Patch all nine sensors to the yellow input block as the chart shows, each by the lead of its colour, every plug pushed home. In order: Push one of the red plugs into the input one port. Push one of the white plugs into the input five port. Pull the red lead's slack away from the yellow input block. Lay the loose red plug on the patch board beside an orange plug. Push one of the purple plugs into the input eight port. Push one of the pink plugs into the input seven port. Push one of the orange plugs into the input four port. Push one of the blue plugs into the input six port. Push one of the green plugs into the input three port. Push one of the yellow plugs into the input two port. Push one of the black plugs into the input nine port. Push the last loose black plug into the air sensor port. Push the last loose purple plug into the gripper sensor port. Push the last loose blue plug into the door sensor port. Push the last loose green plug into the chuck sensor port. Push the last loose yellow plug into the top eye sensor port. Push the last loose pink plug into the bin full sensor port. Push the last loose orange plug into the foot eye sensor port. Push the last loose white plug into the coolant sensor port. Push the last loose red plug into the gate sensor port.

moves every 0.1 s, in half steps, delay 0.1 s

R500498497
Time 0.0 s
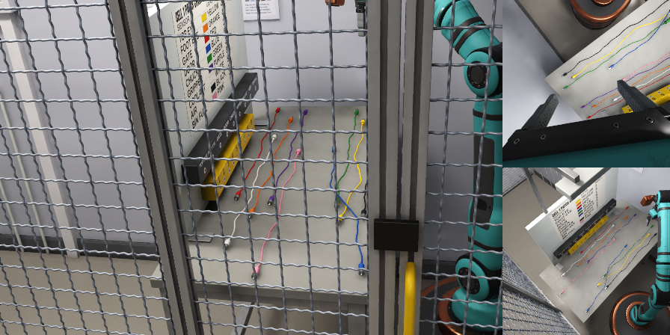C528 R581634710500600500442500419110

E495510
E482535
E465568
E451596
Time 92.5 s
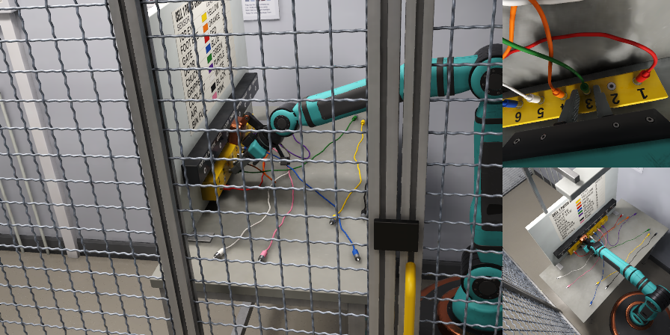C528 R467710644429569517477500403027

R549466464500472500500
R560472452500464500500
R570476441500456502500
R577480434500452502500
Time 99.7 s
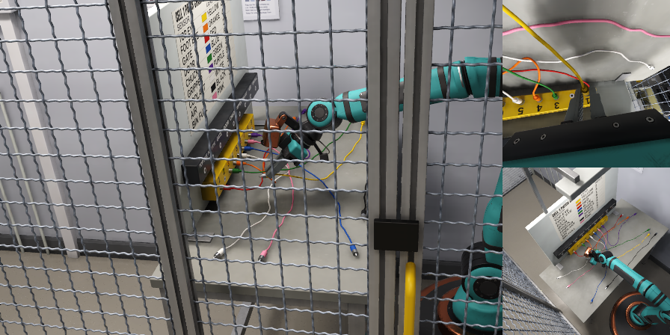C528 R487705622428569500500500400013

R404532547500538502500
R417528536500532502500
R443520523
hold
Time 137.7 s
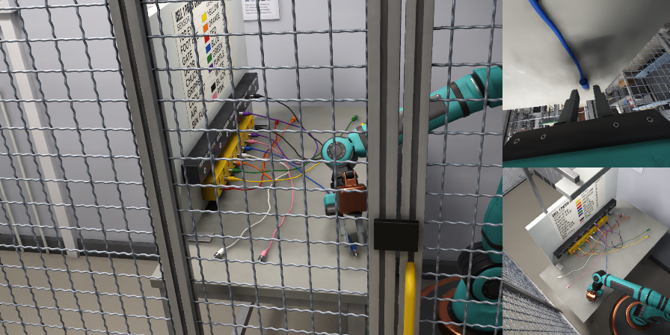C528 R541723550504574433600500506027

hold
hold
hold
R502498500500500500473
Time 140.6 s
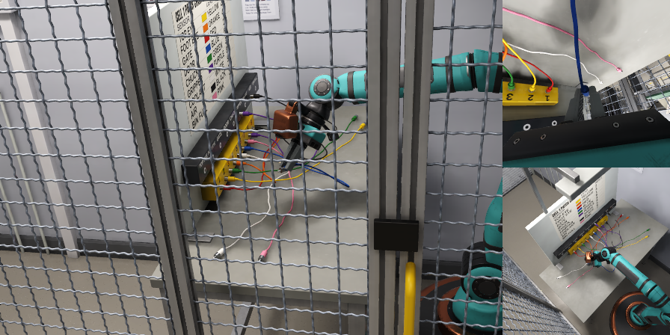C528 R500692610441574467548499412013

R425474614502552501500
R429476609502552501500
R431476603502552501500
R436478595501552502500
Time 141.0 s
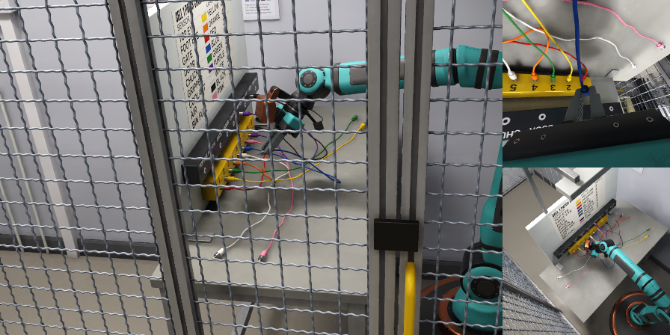C528 R488688629435574485521500402013

R441482587502552502500
R447484577502552502500
R453486566502548500500
R460488553502542500500
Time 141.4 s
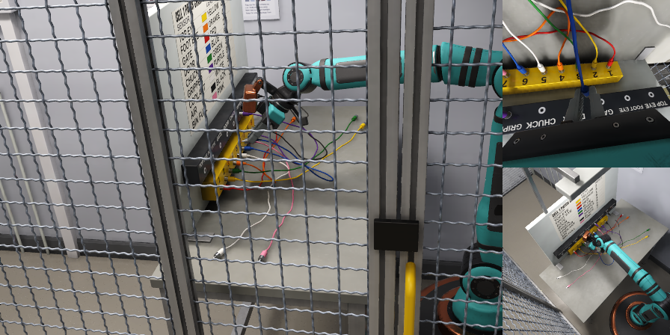C528 R480686642433574502497500400013

R468492539502530500500
R481494523500518502500
hold
hold
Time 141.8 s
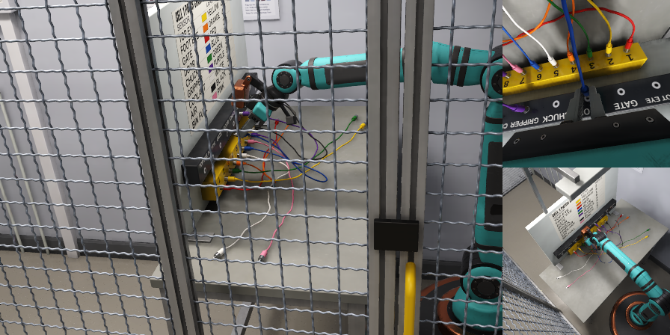C528 R474684649435574515477500403013

hold
hold
hold
R492498502501502498500
R483498504501504498500
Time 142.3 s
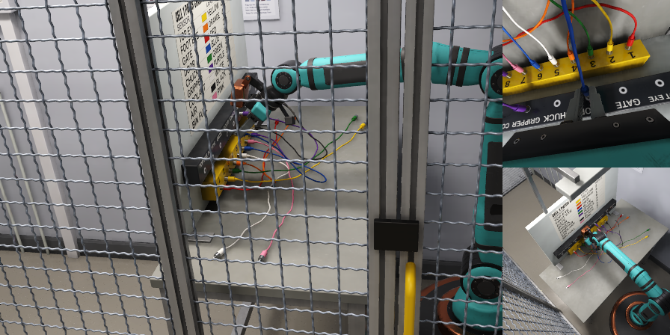C528 R473684649434574516476500403013

R477498506
R477500506
R481498505500500502500
R481498505
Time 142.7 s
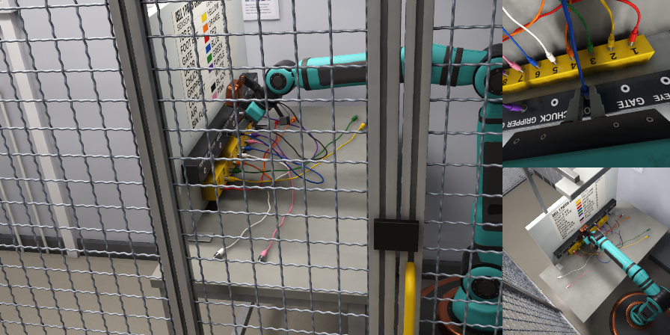C528 R470684650436574517475501403013

R481500505
R481500505
R483500505501500504500
hold
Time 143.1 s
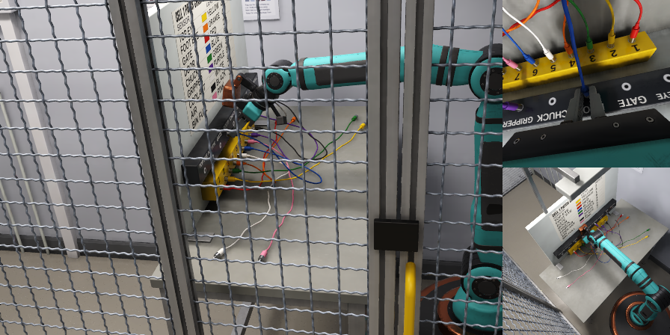C528 R468684651436575517475501403013

R498498500500500502500
R504498499500500500500
R506498499
hold
hold
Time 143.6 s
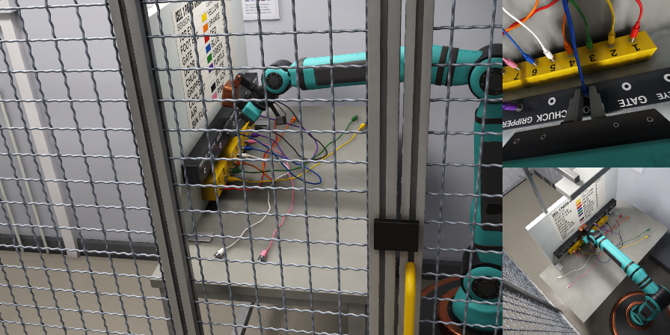C528 R468684651435574517475501403013

R504498499500500500514
R502496500
R508486498
R516474498502502500500
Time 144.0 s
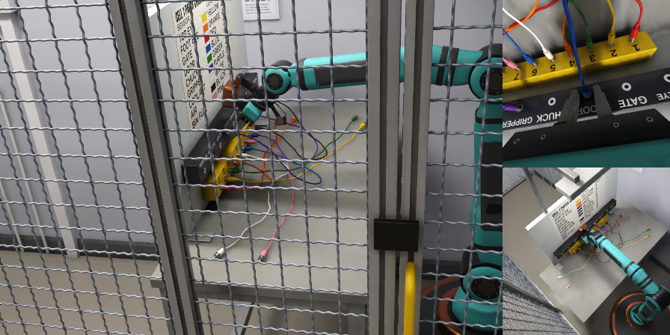C528 R468684651435574517475501403027

R537460507502508500500
R556452518500518500500
R579452539500528500500
R598458555500536500500
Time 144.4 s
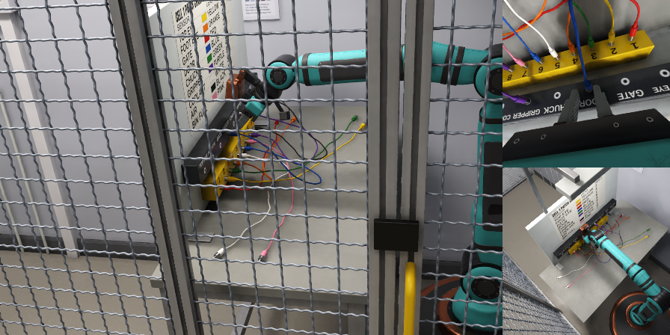C528 R472680652436574520472501404027

R613468571500542500500
R623478582500548500500
R627488589500550500500
R629496594500552500500
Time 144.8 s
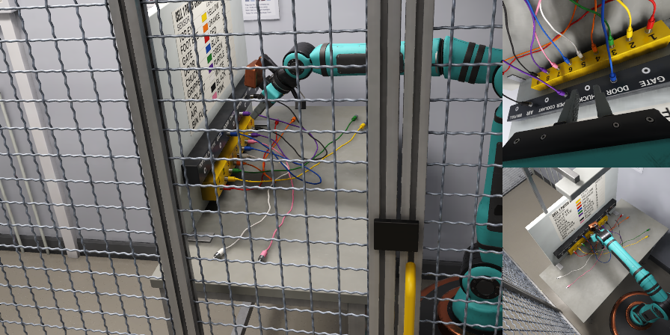C528 R488674662442574532452500412027

R628504596502552499500
R627510597502554499500
R625518599502554499500
R623524601501554499500
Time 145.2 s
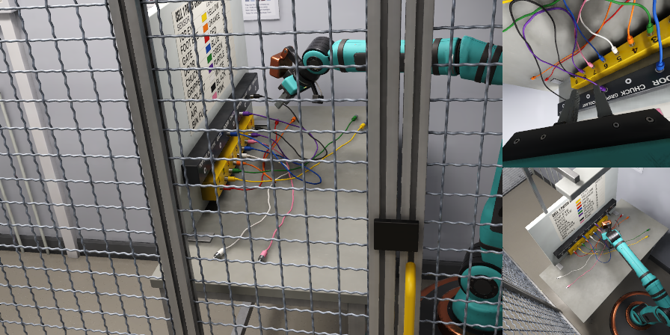C528 R508675677453574547429500429027

R619530600501552498500
R616534602501552498500
R614540604501552498500
R612542604501554498500
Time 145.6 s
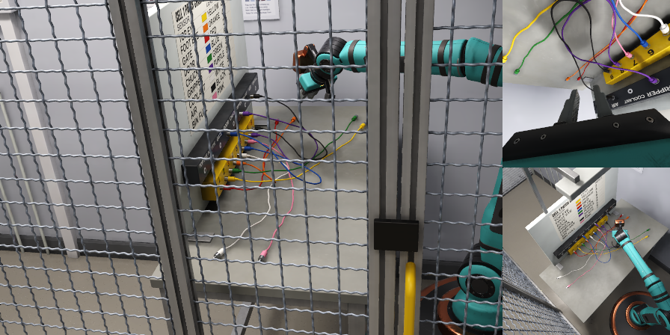C528 R530680695470575560411500455027

R606548605501554498500
R601552606501554498500
R598556607501552498500
R596560608500552498500
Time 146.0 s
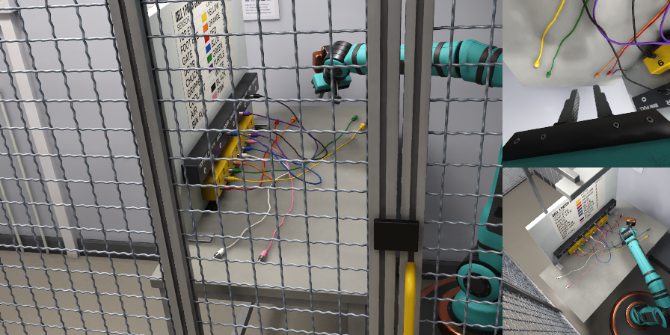C528 R546688712489575565401500483027

R590564609502552498500
R585568608502552498500
R578572608502552500500
R574574605500552500500
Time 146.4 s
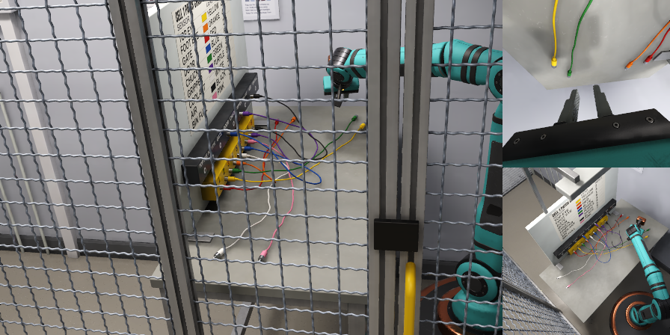C528 R560698729508575566401500511027

R567576597500550498500
R559576589502548498500
R549570575501540498500
R537562559502532499500
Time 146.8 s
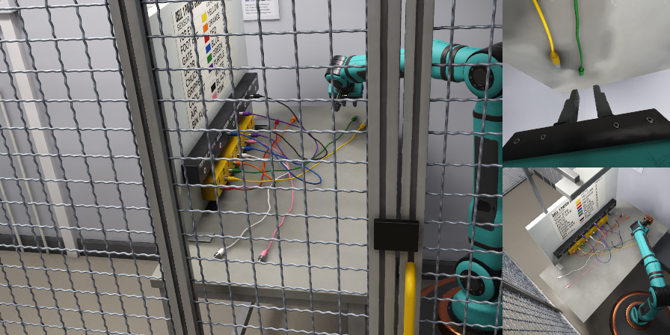C528 R570709743523575562406500535027

R525542537502522499500
hold
hold
hold
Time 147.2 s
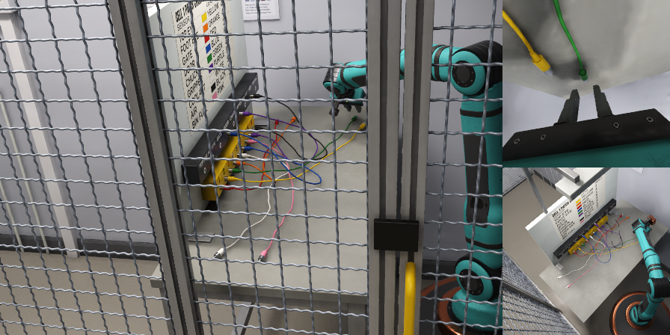C528 R574717751532574558412500548027

hold
R498512497
R497526495
R497536495
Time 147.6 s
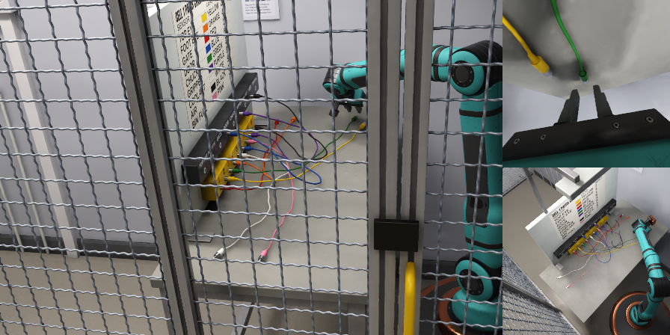C528 R575718751533574558413500549027

R500536496
R501526497
R501518497
hold
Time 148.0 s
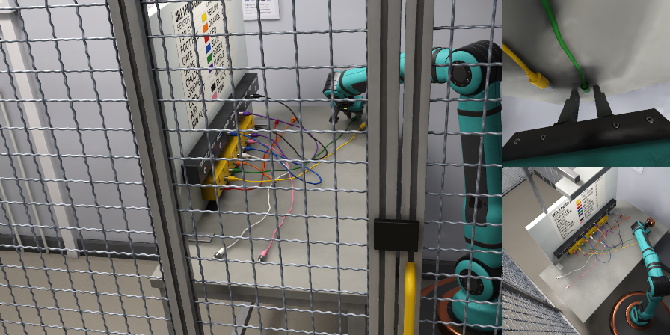C528 R574724751533574558413501549027

hold
hold
R501496497500498500473
hold
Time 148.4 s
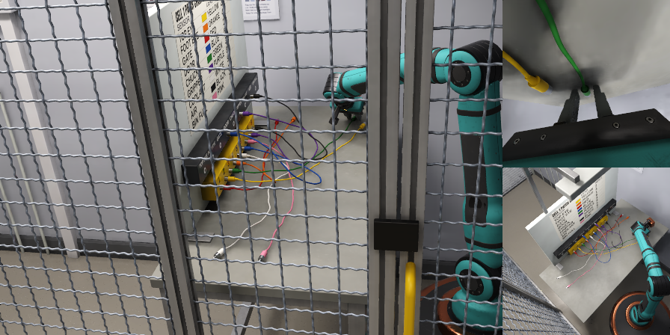C528 R574725751533574558412501548017

hold
hold
hold
R501486497
R498474496
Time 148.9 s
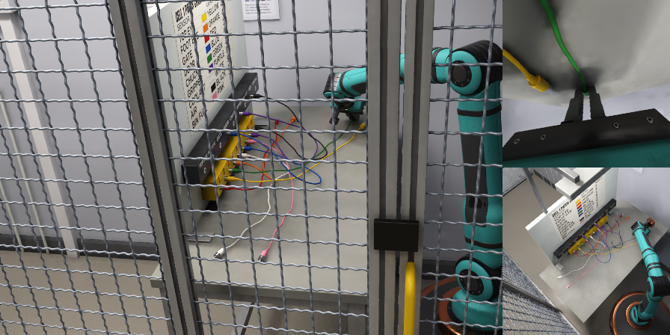C528 R574725751532574559412501548013

R494460489500492500500
R487450480500484500500
R479442468501472502500
R470436457501464502500
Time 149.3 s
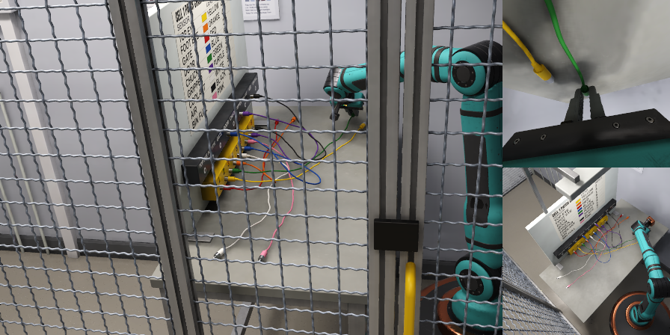C528 R573719749530574560410501543013

R460434446501456502500
R451430435500452500500
R443430426500450500500
R435430419500448500500
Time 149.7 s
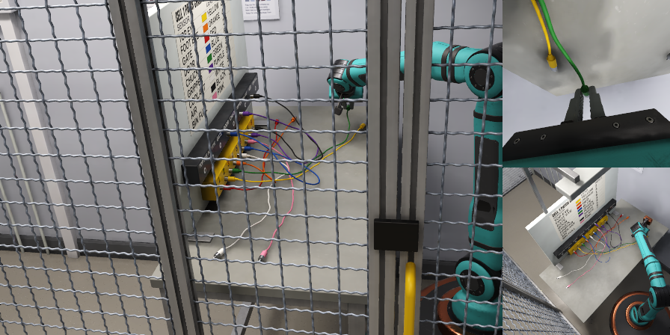C528 R567709741515574565402501521013

R428432413500448502500
R422434408500448502500
R415436403500448502500
R410438400500448502500
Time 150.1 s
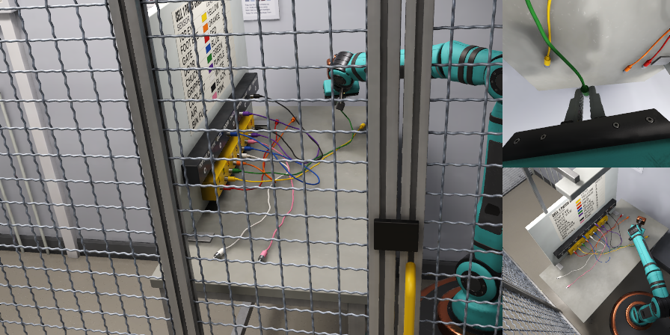C528 R553697725493574567401501489013

R403442399500448502500
R397448396498448502500
R393452396498448501500
R390456395497448501500
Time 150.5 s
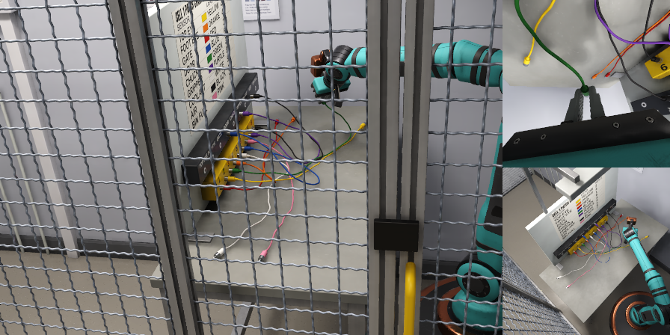C528 R539689711477574563406501465013

R385462398500448500500
R383468399499448502500
R380476401499448502500
R379480404499446502500
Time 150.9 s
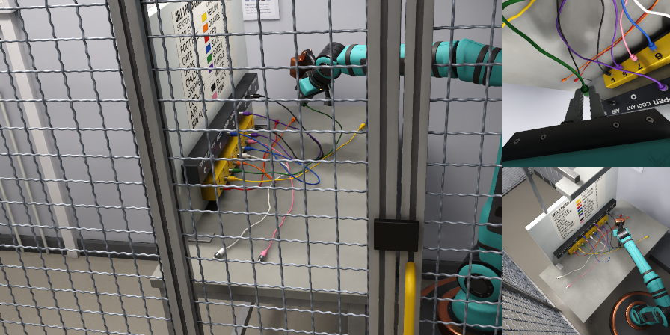C528 R521684695461574554420501440013

R381486409499446502500
R381494413499446501500
R384498422499448501500
R389502427498448501500
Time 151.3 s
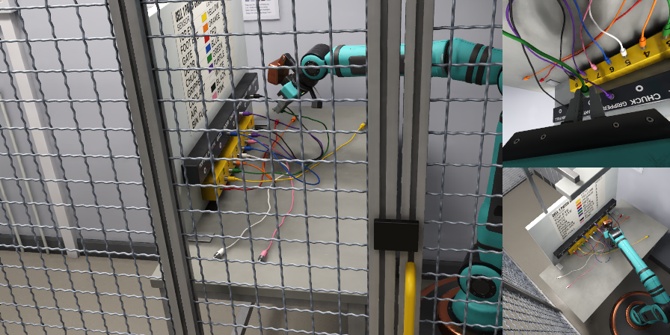C528 R502682681447574540441501419013

R397508435498450501500
R407508443498454501500
R420510455498460501500
R433508465498466501500
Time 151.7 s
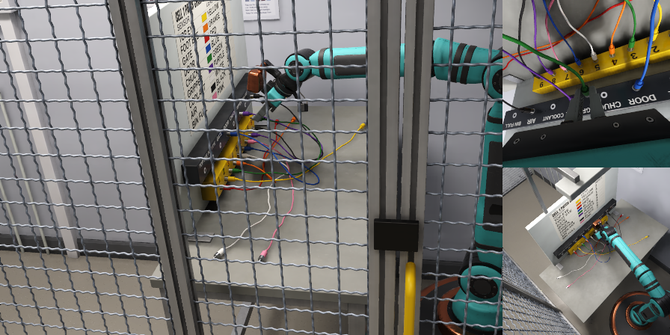C528 R485683671438575525464501407013

R457506479
R478502488499488502500
hold
hold
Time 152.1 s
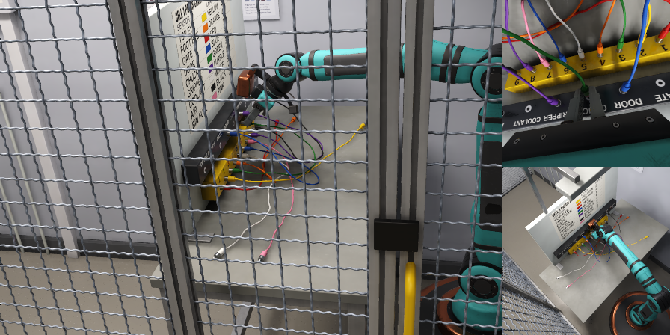C528 R478684667435574516476500403013

hold
hold
R493498504
R485498508500500498500
R479500507
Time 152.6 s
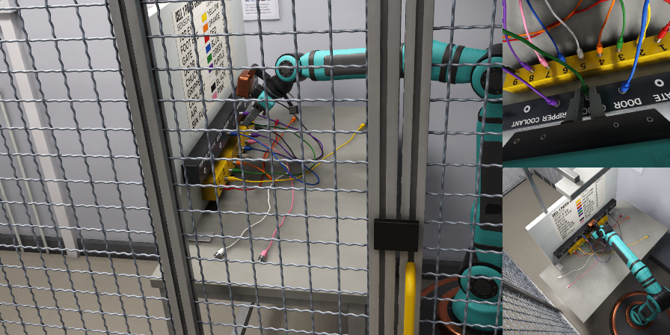C528 R478684667435574516476500403013

R479500507500500500500
R481498505
R481498505
R479498505501500504500
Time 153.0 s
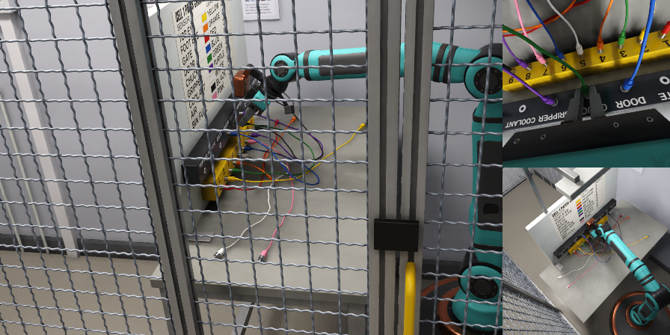C528 R474684668435575516476500403013

R479498505
hold
hold
R496498501500500502500
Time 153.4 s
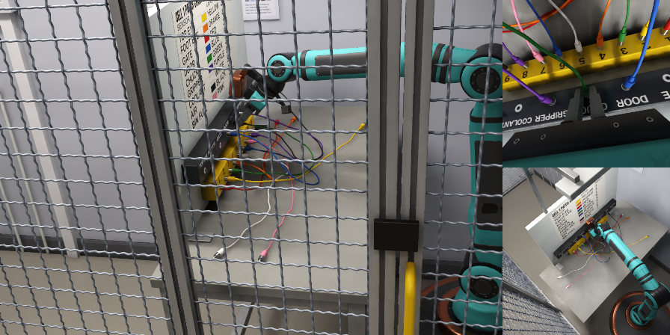C528 R472684669436575515476500403013

R504496499
hold
R504496499502502500500
R504496499
R504496499500500500500
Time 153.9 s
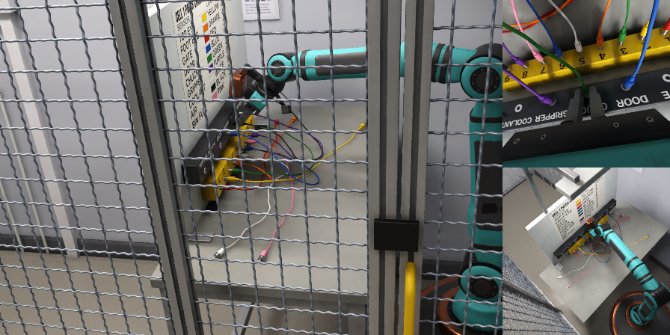C528 R472684669436575516476500403013

hold
hold
hold
hold
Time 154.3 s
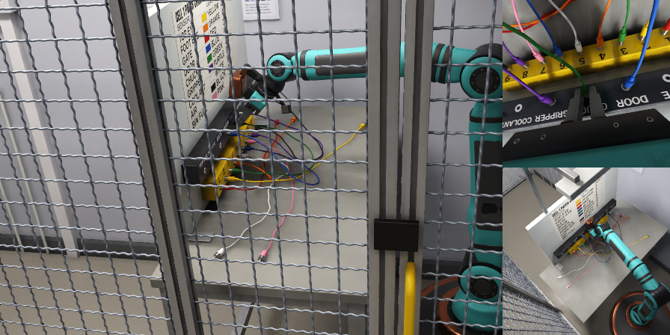C528 R472684669436575515476500403013

R502498500500500500514
R502496500
R508486498
R516476498
R535464502500508500500
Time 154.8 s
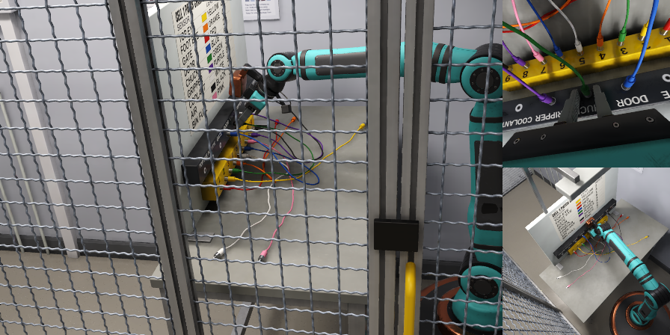C528 R473684669436575515477500403027

R556458509500518500500
R580460521500528500500
R596466531500536500500
R610474542500542500500
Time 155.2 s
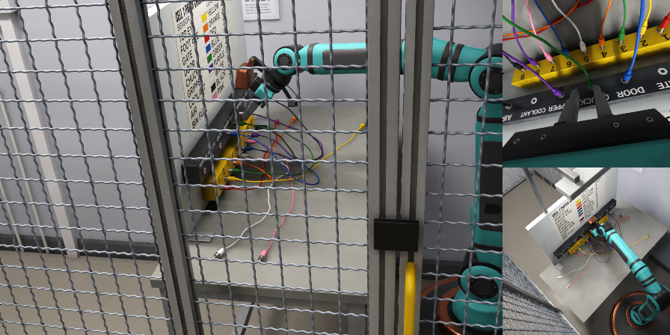C528 R480678670437575520469500405027

R619480549500548500500
R625490554502550499500
R628498559502552499500
R627506560502552499500
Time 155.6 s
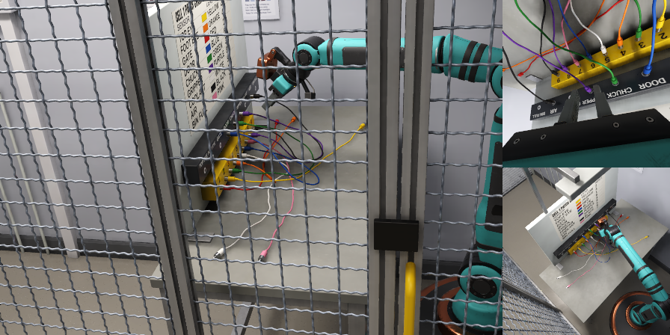C528 R498675677443575534447499415027

R623512561502552499500
R619518562502552499500
R615522561501552499500
R609526561501552499500
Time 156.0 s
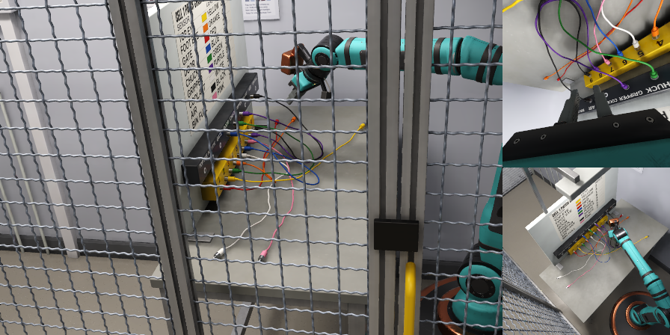C528 R520677689457575551423499436027

R603530560501550498500
R600532560501550498500
R595536559501550498500
R594538559501550498500
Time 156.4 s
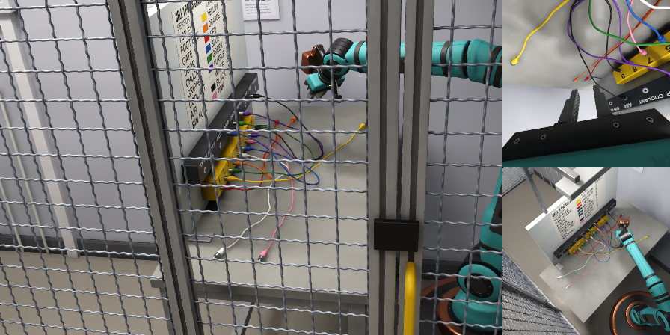C528 R534682697471575559410499456027

R590542560501550498500
R587546560501550498500
R585548563500550498500
R584552562502550498500
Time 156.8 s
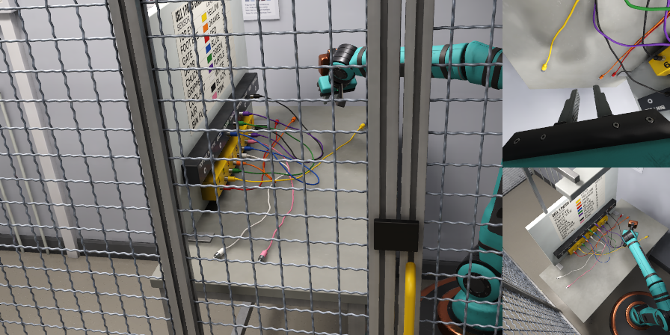C528 R550689708490575565401500485027

R581556564502552498500
R579562564502552498500
R576564564500552500500
R570566563500552500500
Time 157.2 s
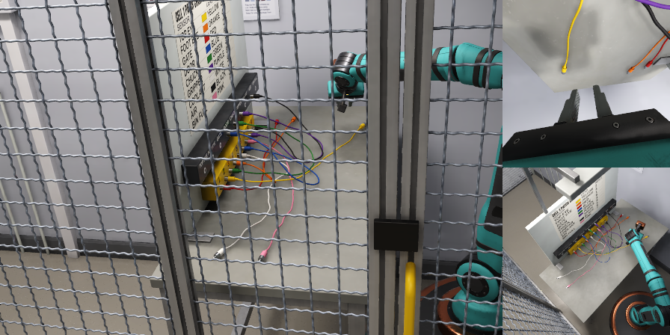C528 R563699718509575566401500513027

R567566560500552498500
R561564555501550498500
R554562550501546497500
R544556541501540497500
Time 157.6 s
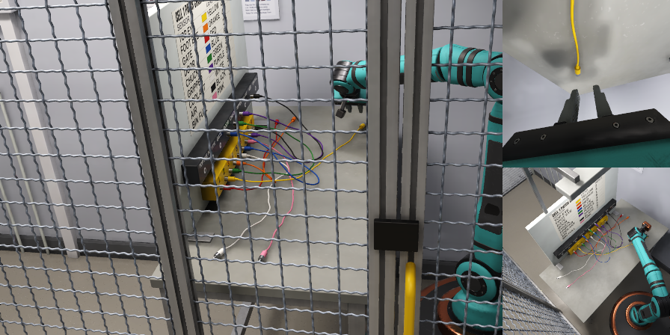C528 R573709728527575561408500540027

R535548532500532500500
R521532518500522500500
R512516509
hold
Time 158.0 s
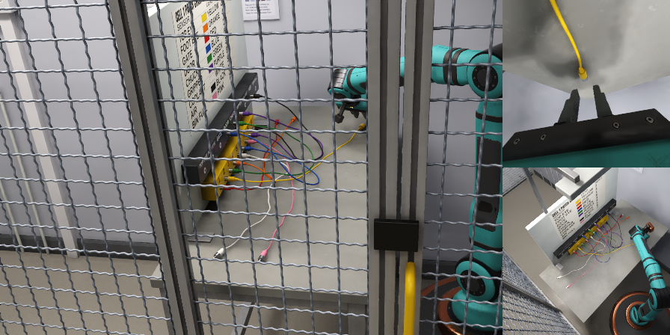C528 R578717733536575556416500554027

hold
hold
R498512497
R496526493502500499500
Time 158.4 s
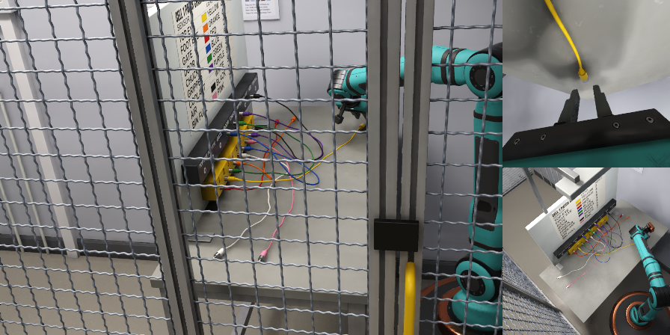C528 R579717733537575555417500556027

R494536492
R497536492
R499526496
R501516497
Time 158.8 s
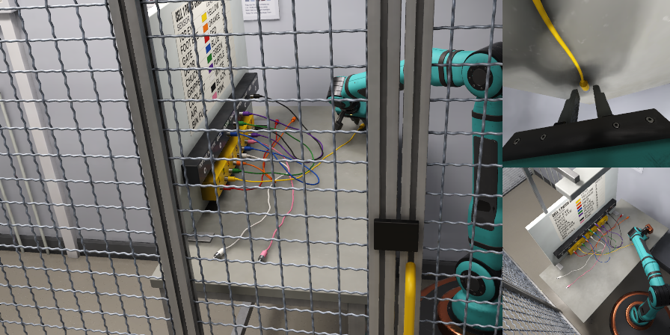C528 R578724733538574555417500556027

hold
R501502497
hold
R501498497500500500473
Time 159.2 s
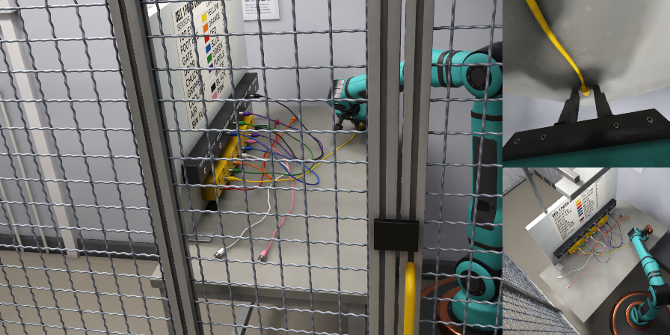C528 R578725733538574555417500556027

hold
hold
hold
R502492499
R502480499
